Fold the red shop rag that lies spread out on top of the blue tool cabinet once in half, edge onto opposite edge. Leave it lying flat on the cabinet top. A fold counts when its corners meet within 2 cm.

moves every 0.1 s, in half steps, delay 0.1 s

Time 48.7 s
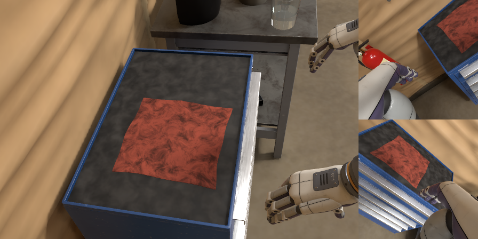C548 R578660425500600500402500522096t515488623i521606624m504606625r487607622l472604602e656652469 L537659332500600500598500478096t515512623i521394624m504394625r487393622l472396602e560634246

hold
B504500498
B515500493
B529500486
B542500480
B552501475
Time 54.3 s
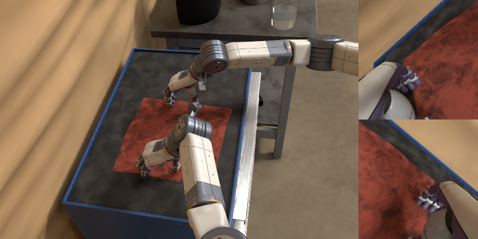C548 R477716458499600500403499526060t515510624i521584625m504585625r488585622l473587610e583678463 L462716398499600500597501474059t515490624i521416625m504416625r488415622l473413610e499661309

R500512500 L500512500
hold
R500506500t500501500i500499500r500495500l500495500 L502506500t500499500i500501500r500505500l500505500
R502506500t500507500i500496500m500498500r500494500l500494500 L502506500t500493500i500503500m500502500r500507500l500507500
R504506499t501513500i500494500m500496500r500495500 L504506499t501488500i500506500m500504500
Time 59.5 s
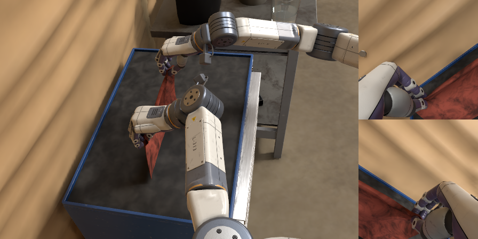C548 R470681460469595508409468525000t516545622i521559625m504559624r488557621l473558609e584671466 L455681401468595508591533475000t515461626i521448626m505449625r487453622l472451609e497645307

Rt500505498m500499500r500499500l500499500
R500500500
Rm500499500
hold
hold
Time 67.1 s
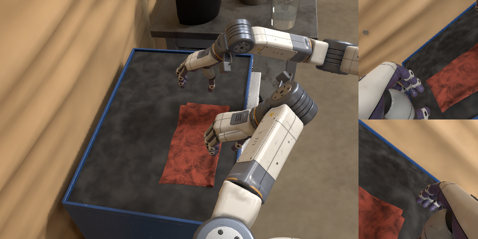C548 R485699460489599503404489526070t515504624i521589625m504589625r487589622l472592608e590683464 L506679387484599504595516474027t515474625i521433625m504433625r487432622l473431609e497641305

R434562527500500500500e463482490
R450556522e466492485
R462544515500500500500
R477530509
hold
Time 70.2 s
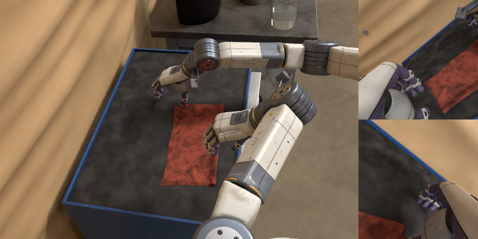C548 R468712464490599503404490526068t516507625i521589625m504589625r487589622l472592608e579677460 L505679387484599504595516474027t515474625i521433625m504433625r487432622l473431609e497641305

R531418491t499498500
R546410487
R558410485
R566414483e537478528
R567422481
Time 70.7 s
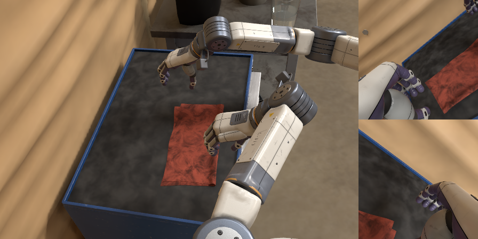C548 R479691461490599503404489526070t515504624i521589625m504589625r487589622l472592608e586670467 L505679387484599504595516474027t515474625i521433625m504433625r487432622l473431609e497641305

R558444483
R542464488498500498500
R523482495
hold
hold
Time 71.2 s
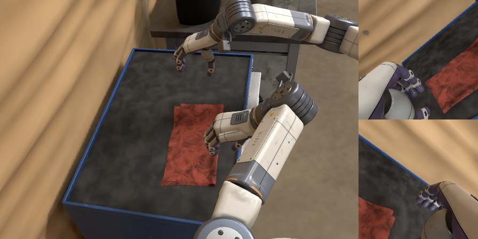C548 R490680459490599502404490526070t515504624i521589625m504589625r487589622l472592608e591668471 L506678387484599504595516474027t515474625i521433625m504433625r487432622l473431609e497641305

hold
R492512500500498498500t500512500i500487500m500488500r500489500l500488501
R486524503500494498500
R480538504499492496500t500512500i500489500m500488500r500489499l500489500
R477546507501490496500t500502500i500499500m500499500
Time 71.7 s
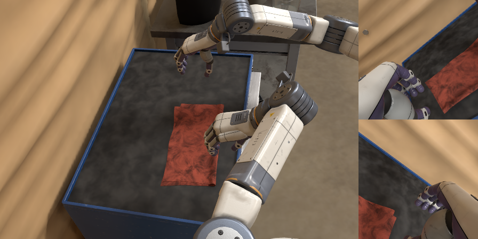C548 R488683459491600502403491524049t515514624i521577625m504579625r487579622l473580610e590669470 L506678387484599504595516474027t515474625i521433625m504433625r487432622l473431609e497641305

R473556506501488496500t500507500i500497500m500499500r500497500
R473560506499486496500t500499500i500499500
R477558507499488496500t500505499i500496499m500496499
R479560507499488496500t500499500i499500500m499500500
R480562504499488496500t500506499i500498500m500499500
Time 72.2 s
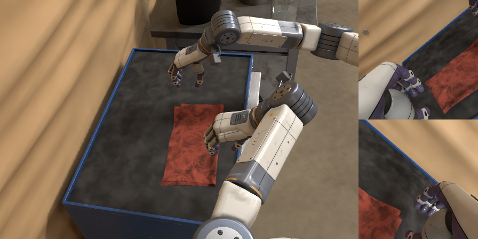C548 R482697461495600501401495513039t515520624i521573625m504575625r487575622l473577609e587673467 L505679387484599504595516474027t515474625i521433625m504433625r487432622l473431609e497641305

R482562504499488494500t500499500i500501500
R484556504501488496500i500501500e488506491
R488548501501488496500e493472506
R492538500500490498500e495450515
R497526505e498448517
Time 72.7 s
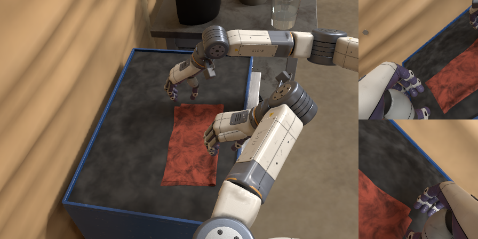C548 R478711461500600500400500502040t515519624i521575625m504575625r487575622l473577609e584670466 L505679387484599504595516474027t515474625i521433625m504433625r487432622l473431609e497641305

R499516504500498500500e500466510
hold
hold
hold
R500506500
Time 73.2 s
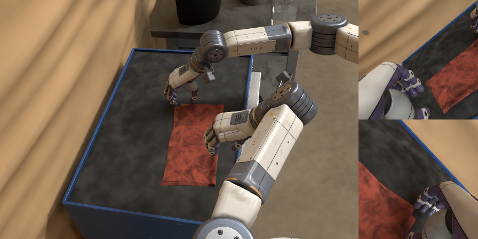C548 R478714462500600500400500501040t515519624i521575625m504575625r487575622l473577609e584665468 L505679387484599504595516474027t515474625i521433625m504433625r487432622l473431609e497641305

R498514500
R498516500498502500500
R500512500
R500508500
Rr500497500l500497500
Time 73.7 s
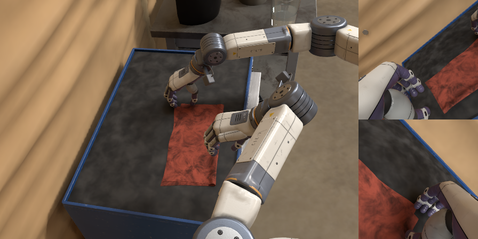C548 R477717462500600499400500502041t515519624i521575625m504575625r487575622l473577609e584667467 L505679387484599504595516474027t515474625i521433625m504433625r487432622l473431609e497641305

Rt500505500i500498500m500499500r500495500l500495500
R496504499500502500500t501511499i500495500m500498500
Rt501514497i500493499m500496499r500497500
R494504499500504500500t501512497i500493499m500495499r500497500l500497500
Rt500508498i500494499m500495499r500496500l500496500
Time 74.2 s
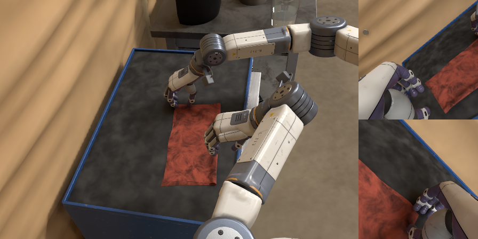C548 R477717461500600499400500503022t516533622i521568624m504571624r487569622l473572609e583667467 L506679387484599504595516474027t515474625i521433625m504433625r487432622l473431609e497641305

R496502501
R496502501500502500500t500503500i500497500m500497500r500497500l500497500
R496500499t500503500i500497500m500497500r500497500l500497500
R498500498500502500500t500503500
Rt500500501m500498500r500497500l500497500
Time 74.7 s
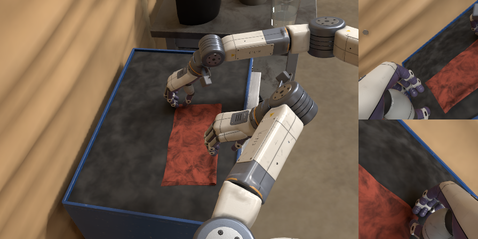C548 R476717461500600499400500505011t516538621i521562624m504566624r487564622l473566609e582667467 L506679387484599504595516474027t515474625i521433625m504433625r487432622l473431609e497641305

Rt500497502m500499501r500497500l500497500
Rt500496502i500501501r500497500
Rt500496501l500498500
Rm500499500r500498500l500498500
Rt499497501
Rt499497501
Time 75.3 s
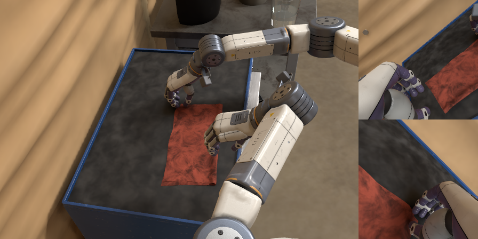C548 R476717461500600499400500505015t515534623i521563625m504564625r487560622l473562609e582667467 L506678387484599504595516474027t515474625i521433625m504433625r487432622l473431609e497641305

hold
R500502502502502500500t500497501i500501501r500502500l500501500
R498502502500506500500t500498501i500502501m500501501r500501500
R498502500500506500500t500496501i500501501m500500501r500504500l500504500
R498502500500506498500t500499500i500499500r500499500l500499500
R500502500500506498500t500506499i500496499m500498499r500497500l500497500
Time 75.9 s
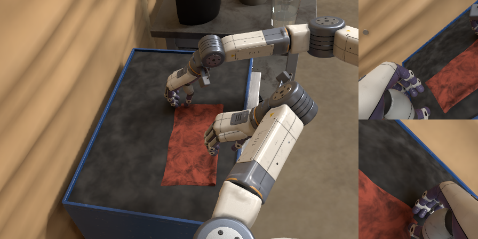C548 R476717461500600500400500509018t515531624i521563626m504564626r487562622l473564610e582666466 L506678387484599504595516474027t515474625i521433625m504433625r487432622l473431609e497641305

R500500502500508500500t501512497i500493498m500497499
R500498502500508500500t501514496i500493498m500497499
R498498500500506500500m500497499r500498500l500498500
R498496500500504500500i500497499
Rt500503499m500498499r500498500
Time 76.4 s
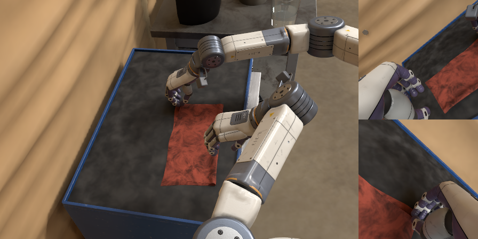C548 R476716462500600499401500515000t516545621i521556624m504560624r487558622l473559610e582666466 L506679387484599504595516474027t515474625i521433625m504433625r487432622l473431609e497641305

R500494500l500499500
R500492500i500497499m500499500
R500488500
R500486500
R500484500t500497501i500501500m500502500r500503500l500503500
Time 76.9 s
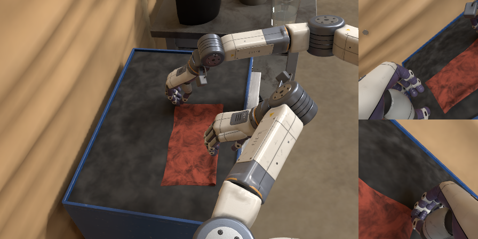C548 R476714462500600499401500515000t516545621i521556624m504559624r487556622l473558609e582665467 L506679387484599504595516474027t515474625i521433625m504433625r487432622l473431609e497641305

R500484500t500487503i500507501m500506501r500508500l500507500
R500480500t499482504i500511502m500508502r500509500l500510500
R502476500500502500500m500506501r500508500
R506460499500504502500l500505500
R513442495501506506500t500497500
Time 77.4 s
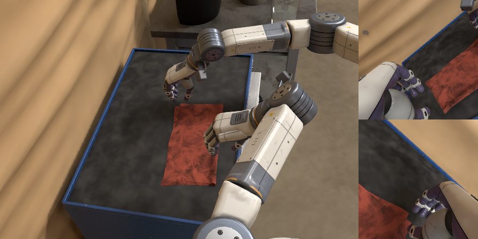C548 R476708462500600500401500516025t515527625i521567625m504567625r487567622l473569610e582663468 L505679387484599504595516474027t515474625i521433625m504433625r487432622l473431609e497641305

R525424492502506508500
R537418492502508508500
R547414489502508508500
R554420486501508506500
R554432484501506506500
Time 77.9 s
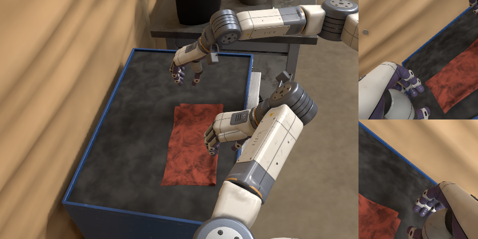C548 R485688459493600502403492523026t515526624i521567626m504567625r487568622l473570610e592656473 L506679387484599504595516474027t515474625i521433625m504433625r487432622l473431609e497641305

R546450485501506504500
R527472492
hold
hold
hold
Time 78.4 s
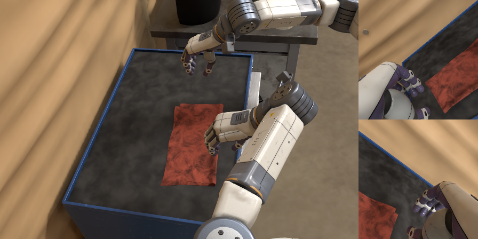C548 R492681457491600502404490525026t515526624i521567626m504567625r487568622l473570610e597653476 L505679387484599504595516474027t515474625i521433625m504433625r487432622l473431609e497641305

R498502500i500501500m500501500r500501500
R495510503500498500500t500488500i500512500m500512500r500512500l500512500
R487522505500494498500i500512500
R479538507500492498500
R476546510499490496500
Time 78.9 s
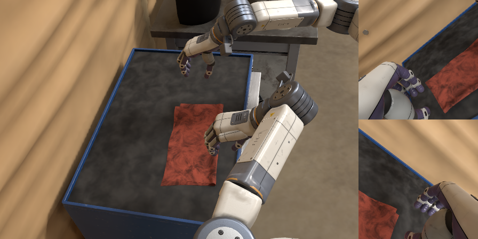C548 R489685458492600502403491522048t515515625i521578626m504579625r487579622l473582610e595655475 L506678387484599504595516474027t515474625i521433625m504433625r487432622l473431609e497641305

R474552510499488496500
R474554510499488496500
R476558510501488496500
R477558507499488496500
R479560507499488496500
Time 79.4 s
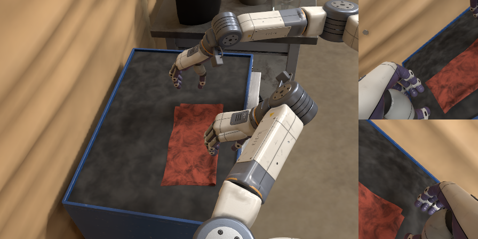C548 R483699460496600500401496512050t515514624i521579626m504579625r487580622l473582610e590660472 L506678387484599504595516474027t515474625i521433625m504433625r487432622l473431609e497641305

R481558506499488496500
R485554505501490496500
R489548505501490496500
R493538504500492498500
R496528501
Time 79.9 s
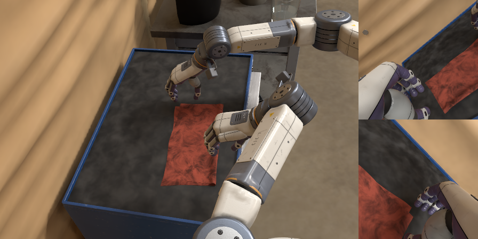C548 R479712462500600500400500502050t515514624i521579626m504579625r487580622l473582610e586664469 L505679387484599504595516474027t515474625i521433625m504433625r487432622l473431609e497641305

R498516500500498500500
hold
hold
hold
R500506500
R500514498500502500500
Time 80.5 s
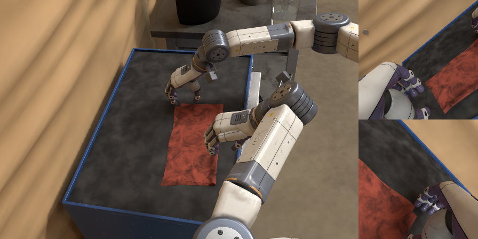C548 R479714462500600500400500501050t515514624i521579626m504579625r487580622l473582610e586665469 L505679387484599504595516474027t515474625i521433625m504433625r487432622l473431609e497641305

R500516498
R500512498
R500506500
R500504500t500502500i500499500r500496500l500496500
Rt501507500i500497500m500499500r500494500l500494500
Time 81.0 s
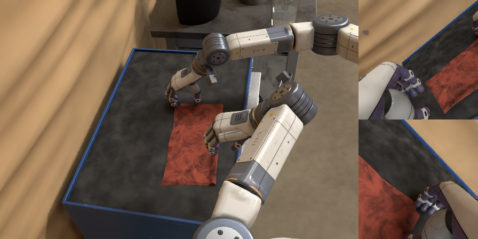C548 R479717461500600500400500502050t515514624i521579626m504579625r487579622l473581610e586666468 L506678387484599504595516474027t515474625i521433625m504433625r487432622l473431609e497641305

R502502500t501512499i500494500m500497500
R504502499t501515498i500492499m500496500r500497500l500497500
R504504501t501514497i500492498m500495499r500496500l500496500
R504502501t500508498i500494499m500495499r500495500l500495500
R504500501t500501500m500496500r500495500l500495500
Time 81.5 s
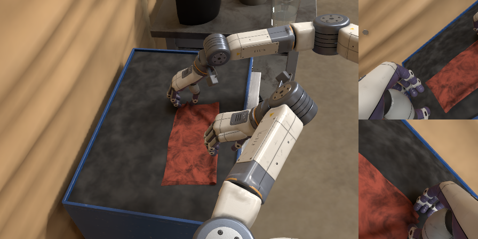C548 R480717461500600500400500502024t516532622i521569624m504573624r487571622l473573610e586666469 L505679387484599504595516474027t515474625i521433625m504433625r487432622l473431609e497641305

Rt499497502i500500501r500496500l500496500
Rt499496502
Rm500499500r500497500l500497500
Ri500499500m500498500l500497500
Rt500498500i500499500r500498500
R500502500
hold
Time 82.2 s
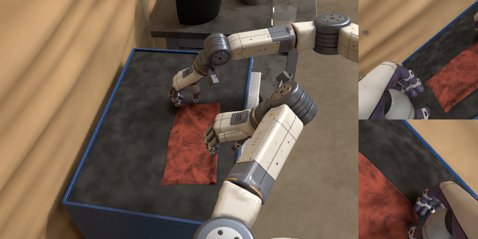C548 R480717461500600500400500502026t515528624i521568625m504569625r487565622l473567610e587666469 L506679387484599504595516474027t515474625i521433625m504433625r487432622l473431609e497641305

Rt500496500i500502500m500501500r500503500l500503500
R500500500t500494501i500504501m500503501r500507500l500507500
Rt500494501r500508500l500508500
Rt500495501i500504500m500502500
Rt500496501
Rt500497500
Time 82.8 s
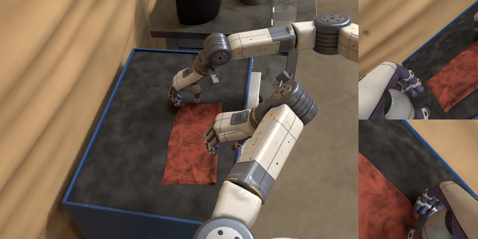C548 R480716461500600500400500502035t515522625i521572625m504572625r487573622l473575610e587666469 L506678387484599504595516474027t515474625i521433625m504433625r487432622l473431609e497641305

hold
Rt500505499i500499500r500495500l500495500
R498500500t501511499i500496500m500498500
Rt501516497i500494499m500497499
R498498500t501514497i500494499m500496499r500498500
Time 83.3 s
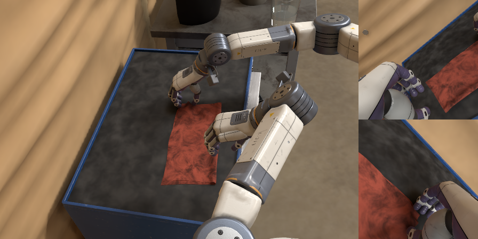C548 R480717461500600500400500502025t516530623i521570625m504571625r487568622l473570610e586666469 L506679387484599504595516474027t515474625i521433625m504433625r487432622l473431609e497641305

R498496500t501510497i500494499m500496499r500497500l500497500
Rt500505499m500497500
R498494500t500503500i500497500m500497500r500497500l500497500
R500492500t500500501l500497500
R500488500t499486503i500504501m500501501r500503500l500502500
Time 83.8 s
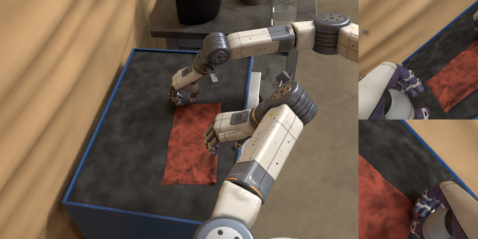C548 R480715461500600500400500502009t516540621i521563624m504566624r487565622l473567610e586666469 L506679387484599504595516474027t515474625i521433625m504433625r487432622l473431609e497641305

R500486500t499486503i500504501r500503500
R500480500
R502480500
hold
R500496500
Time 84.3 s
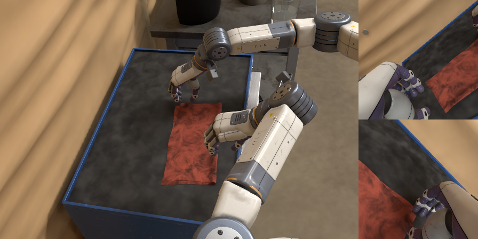C548 R480711461500600500400500502026t515526624i521567625m504567625r487567622l473569610e586664469 L506678387484599504595516474027t515474625i521433625m504433625r487432622l473431609e497641305

hold
R498502500t500494500i500506500m500506500r500506500l500506500
R493506504500498500500e493496497
R489512505500496500500e487488497
R489516505e489480498
R493520504e487482499
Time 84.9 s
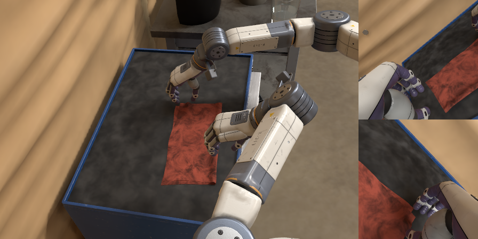C548 R478713462500600500400500501037t515521624i521573625m504573625r487573622l473575610e585662469 L506679387484599504595516474027t515474625i521433625m504433625r487432622l473431609e497641305

R497516503e494490499
R498514500e496498499
R498512500e496496499
R498510500
R498506500
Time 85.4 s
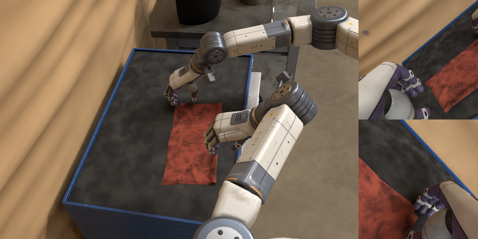C548 R477717463500600500400500501038t515520624i521573625m504573625r487573622l473575610e583660469 L506678387484599504595516474027t515474625i521433625m504433625r487432622l473431609e497641305

Rt500504500i500499500r500495500l500495500
R496504501t501509499i500497500m500498500e496490499
Rt501514497i500494499m500497499e492484500
R494504501t501514497i500493499m500496499r500497500l500498500e494480499
R496504501t500510498i500494499m500496499r500497500l500497500e492476500
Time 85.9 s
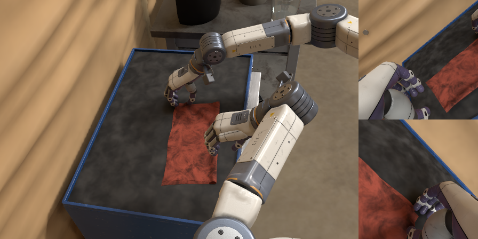C548 R477717463500600500400500500024t516531623i521569625m504571625r487569622l473570610e582658468 L506679387484599504595516474027t515474625i521433625m504433625r487432622l473431609e497641305

R496502501m500496500r500497500e489476498
Rt500504500i500497500m500496500r500497500l500497500e489470498
R496502501i500496500m500497500r500497500l500497500e489468496
Rt500503500m500497500r500497500l500496500e489472496
R496500501t500504499i500496500m500497500r500496500l500496500
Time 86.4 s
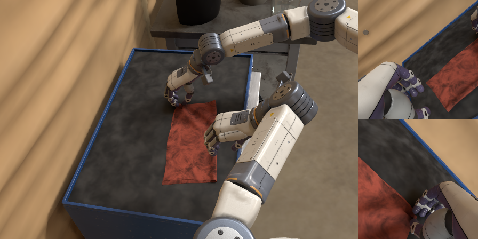C548 R476717463499600500400499501009t516539622i521562624m504565624r487564622l473566610e580650468 L506679387484599504595516474027t515474625i521433625m504433625r487432622l473431609e497641305

Rt500504499m500497500
R498498500i500497499m500497499r500497500l500497500
Rt500503499i500497499m500497499r500497500
Rl500498500
R498498500
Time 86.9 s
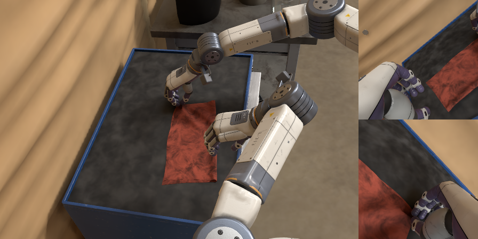C548 R475717463500600500400500501000t516544620i521557623m504560623r487558622l473561610e580650468 L506679387484599504595516474027t515474625i521433625m504433625r487432622l473431609e497641305

R498496500i500499500m500499501l500499500
R500496500
R500492500t500502500i500498500m500499500r500499500l500499500
R500490500t500501500i500499500
R500484500t500494502i500503501m500503500r500504500l499504500
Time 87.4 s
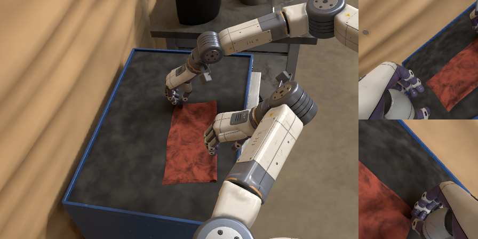C548 R475715463500600500400500501000t516545621i521556624m504559624r487557622l473559610e580649468 L506679387484599504595516474027t515474625i521433625m504433625r487432622l473431609e497641305

R500480500t499485503i500509501m500507501r500509500l500507500
R500474500t499483503i500510501m500508501r500510500l501507500
R504466499500502500500t499488502i500507501l500507499
R510452498500506502500
R518438496501512506500
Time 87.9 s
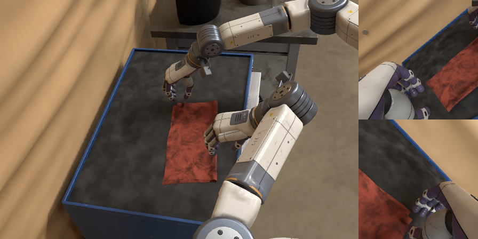C548 R476707463499600500400499502025t515527624i521567625m504567625r487568622l473569609e582645469 L505679387484599504595516474027t515474625i521433625m504433625r487432622l473431609e497641305

R527426494500514508500
R537418490500516508500
R544416488500516508500e553452519
R550422485501516506500
R552434484501514506500
